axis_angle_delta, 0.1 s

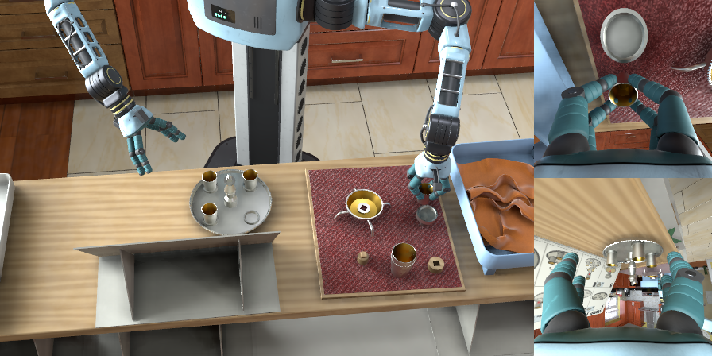R 454 -78 111, 16 69 -71, -97 22 0, 112, tips 19 -66 131, 19 66 131, -19 66 131, -19 -66 131. L 288 567 61, 0 0 -100, 31 -95 0, 13, tips 19 14 130, 19 -15 131, -19 -14 130, -19 15 130. Base. Camera 1494 602 1525, -58 -22 -78, -36 93 0

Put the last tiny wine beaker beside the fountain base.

right position: 0.0 0.0 0.0; thumb: 0.0 0.0 0.0; index: 0.0 0.0 0.0; middle: 0.0 0.0 0.0; ring: 0.0 0.0 0.0
left position: 0.0 0.0 1.5; gripper: 0.0; thumb: 0.0 -0.7 -0.3; index: 0.0 1.2 -0.5; middle: 0.0 1.0 -0.4; ring: 0.0 -1.2 -0.5
base: 0.0 0.0 0.0
